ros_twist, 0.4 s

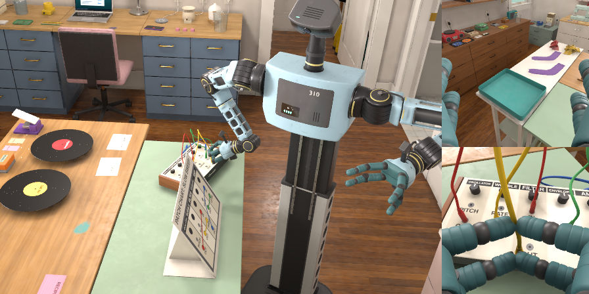R -32 -446 146, 9 -87 -49, -99 -12 4, 0, tips 19 -7 109, 19 8 109, -19 5 110, -19 -5 109. L 544 330 631, 88 -45 -15, -45 -89 0, 112, tips 19 66 131, 19 -66 131, -19 -66 131, -19 66 131. Base. Camera 1577 447 1374, -75 -39 -54, -47 88 2

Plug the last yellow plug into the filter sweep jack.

right_twist: {linear: {x: -0.035, y: -0.074, z: 0.003}, angular: {x: -0.02, y: -0.04, z: -0.03}}
right_gripper: {position: 0.000}
right_thumb: {thumb_x: 0.000, thumb_y: 0.000, thumb_z: 0.000}
right_index: {index_x: 0.000, index_y: 0.000, index_z: 0.000}
right_middle: {middle_x: 0.000, middle_y: 0.000, middle_z: 0.000}
right_ring: {ring_x: 0.000, ring_y: 0.000, ring_z: 0.000}
left_twist: {linear: {x: 0.000, y: 0.000, z: 0.000}, angular: {x: 0.00, y: 0.00, z: 0.00}}
left_gripper: {position: 0.112}
left_thumb: {thumb_x: 0.000, thumb_y: 0.000, thumb_z: 0.000}
left_index: {index_x: 0.000, index_y: 0.000, index_z: 0.000}
left_middle: {middle_x: 0.000, middle_y: 0.000, middle_z: 0.000}
left_ring: {ring_x: 0.000, ring_y: 0.000, ring_z: 0.000}
cmd_vel: {linear: {x: 0.000, y: 0.000}, angular: {z: 0.000}}
